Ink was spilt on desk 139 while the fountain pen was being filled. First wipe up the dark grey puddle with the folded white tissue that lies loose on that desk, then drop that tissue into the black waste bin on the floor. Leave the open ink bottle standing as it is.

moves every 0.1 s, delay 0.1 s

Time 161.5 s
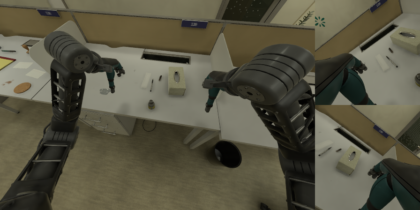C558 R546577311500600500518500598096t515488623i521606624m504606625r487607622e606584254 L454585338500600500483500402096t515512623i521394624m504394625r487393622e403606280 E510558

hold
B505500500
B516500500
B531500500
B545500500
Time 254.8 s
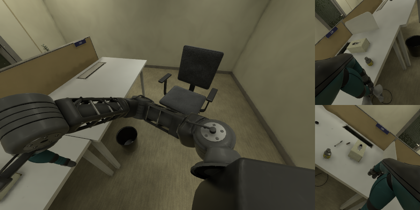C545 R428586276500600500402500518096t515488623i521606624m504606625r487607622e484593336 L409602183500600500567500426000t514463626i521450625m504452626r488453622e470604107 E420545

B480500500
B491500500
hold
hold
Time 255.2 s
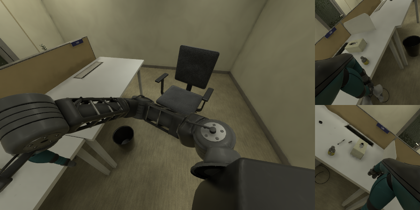C545 R422583277500600500401500517096t515488623i521606624m504606625r487607622e478590338 L404599184500600500568500426000t514463626i521450625m504452626r488453622e467601108 E420545

hold
hold
hold
hold
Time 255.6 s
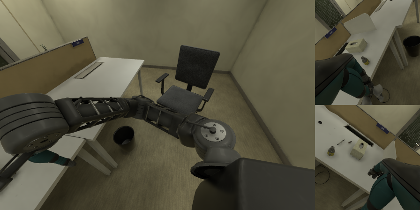C545 R423583277500600500401500517096t515488623i521606624m504606625r487607622e479590338 L405599184500600500568500426000t514463626i521450625m504452626r488453622e467601108 E420545

hold
hold
hold
hold
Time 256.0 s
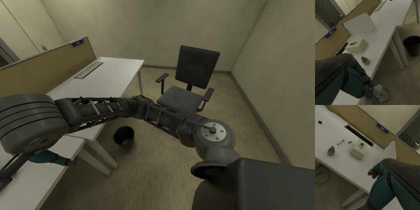C545 R423583277500600500401500517096t515488623i521606624m504606625r487607622e479590338 L405599184500600500568500426000t514463626i521450625m504452626r488453622e467601108 E420545

hold
hold
B500500497
B500500490
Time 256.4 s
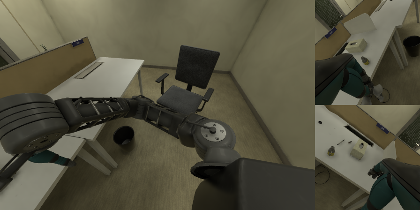C545 R423583277500600500401500517096t515488623i521606624m504606625r487607622e479590338 L405599184500600500567500426000t514463626i521450625m504452626r488453622e467601108 E420545

B500500483
B500500476
B500500469
B500500462
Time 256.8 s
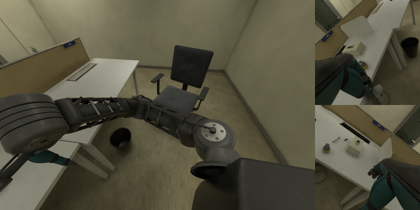C545 R422584274500600500402500519096t515488623i521606624m504606625r487607622e480591333 L402600181500600500566500425000t514463626i521450625m504452626r488453622e463602104 E420545

B500500456
B500500450
B500500444
B500500439
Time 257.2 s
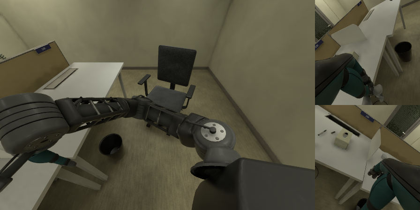C545 R430587283500600500402500521096t515488623i521606624m504606625r487607622e488594342 L407603191500600500564500423000t514463626i521450625m504452626r488453622e466605113 E420545

B500500434
B500500430
B500500426
B500500423
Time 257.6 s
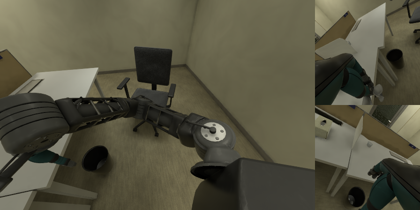C546 R424584280500600500403500524096t515488623i521606624m504606625r487607622e484592338 L400600189500600500562500422000t514463626i521450625m504452626r488453622e457603109 E420545

B500500420
B500500417
B500500416
B500500415
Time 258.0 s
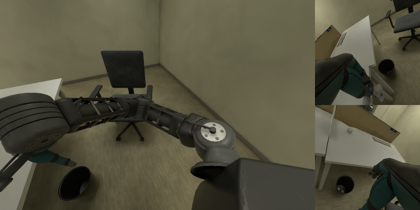C545 R426584284500600500403500524096t515488623i521606624m504606625r487607622e486591341 L401600193500600500562500421000t514463626i521450625m504452626r488453622e457602113 E420545

B500500415
B500500414
B500500415
B500500417
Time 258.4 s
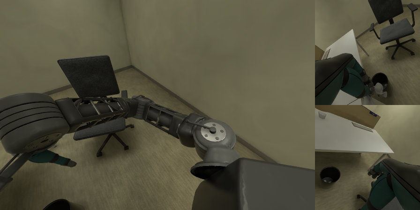C545 R428582283500600500403500524096t515488623i521606624m504606625r487607622e488589340 L403598192500600500562500421000t514463626i521450626m504452626r488453622e460600112 E420545

B500500419
B500500421
B500500424
B500500428
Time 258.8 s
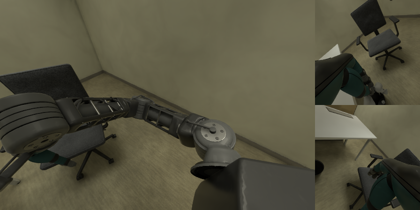C544 R422585282500600500402500522096t515488623i521606624m504606625r487607622e481592340 L399601191500600500564500423000t514463626i521450626m504452626r488453622e457603112 E420545

B500500433
B500500437
B500500442
B500500447
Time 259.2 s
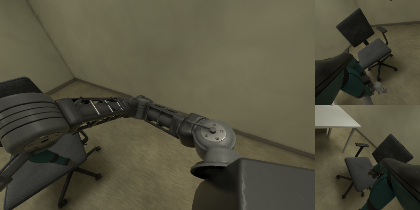C545 R426584281500600500402500521096t515488623i521606624m504606625r487607622e485592339 L404600189500600500564500423000t514463626i521450626m504452626r488453622e463602110 E420545

B500500453
B500500460
B500500466
B500500473
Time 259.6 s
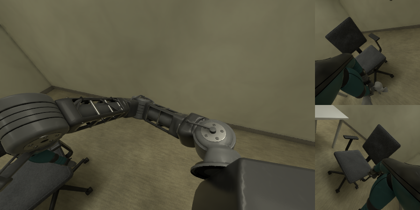C545 R425584277500600500402500519096t515488623i521606624m504606625r487607622e482591337 L405600185500600500566500425000t514463626i521450626m504452626r488453622e466602108 E420545

B500500480
B500500487
hold
hold
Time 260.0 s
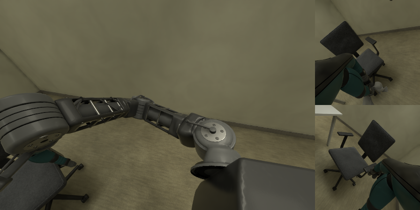C545 R421584276500600500401500517096t515488623i521606624m504606625r487607622e477591336 L403600183500600500567500426000t514463626i521450626m504452626r488453622e465602107 E420545

hold
hold
hold
hold
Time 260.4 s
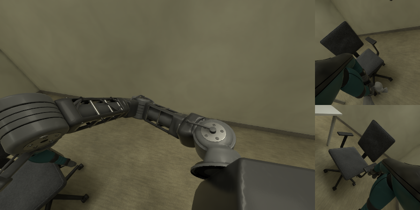C545 R421584275500600500401500517096t515488623i521606624m504606625r487607622e477591336 L403600183500600500568500426000t514463626i521450626m504452626r488453622e465602107 E420545

E502500
E514501
E535503
E561505
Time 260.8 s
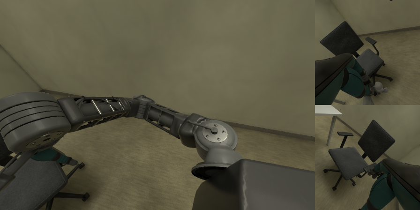C545 R421584276500600500402500518096t515488623i521606624m504606625r487607622e478591337 L402600184500600500567500425000t514463626i521450626m504452626r488453622e464602107 E423545

E588507
E613510
E635512
E653513
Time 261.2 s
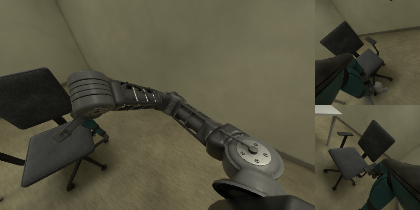C546 R440584297500600500413500549096t515488623i521606624m504606625r487607622e514591335 L392600216500600500538500408000t514463626i521450626m504452626r488453622e425602123 E448547

E666514
E675515
E677515
E675515
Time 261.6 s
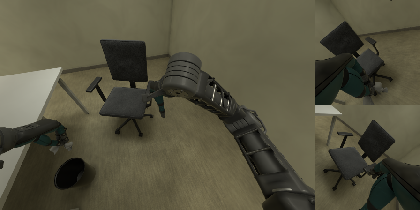C551 R499583318500600500463500593096t515488623i521606624m504606625r487607622e580590302 L410599285500600500472500404000t514463626i521450626m504452626r488453622e378601192 E490551

E666514
E653513
E635512
E613510
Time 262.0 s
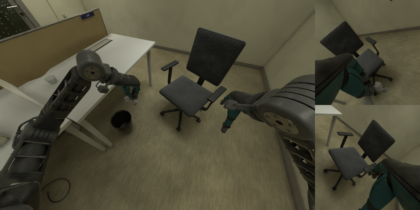C553 R561579299500600500535500594096t515488623i521606624m504606625r487607622e610587233 L473595334500600500415500447000t514463626i521450626m504452626r488453622e387598286 E529554

E588508
E560505
hold
hold
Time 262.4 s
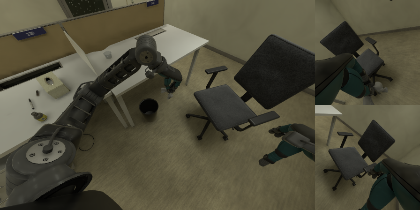C556 R582579271500600500570500571096t515488623i521606624m504606625r487607622e600586190 L516595339500600500401500487000t514463626i521450626m504452626r488453622e418597331 E547556

hold
hold
hold
hold
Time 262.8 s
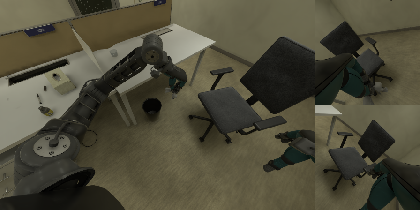C556 R584580263500600500574500567096t515488623i521606624m504606625r487607622e598587182 L522596335500600500400500492000t514463626i521450626m504452626r488453622e424598332 E548556

hold
hold
hold
hold
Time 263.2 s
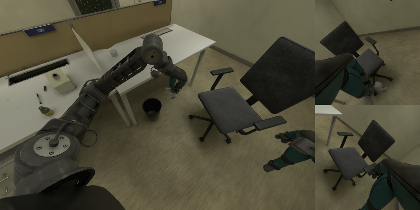C556 R584580263500600500574500567096t515488623i521606624m504606625r487607622e598587182 L522596335500600500400500492000t514463626i521450626m504452626r488453622e424598332 E548556

hold
hold
hold
hold
